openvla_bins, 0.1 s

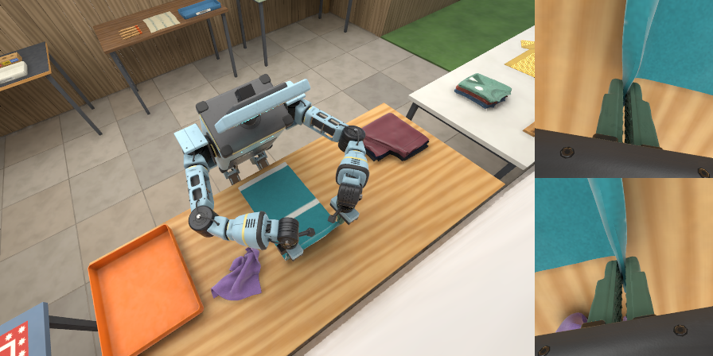R 91 299 971, 11 60 80, 52 65 -56, 6. L 311 179 1034, 11 59 80, -52 -65 55, 4. Base. Camera 1874, -8 -56 -82

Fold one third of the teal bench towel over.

122 118 129 126 129 127 17 123 119 129 128 128 128 0 128 128 128
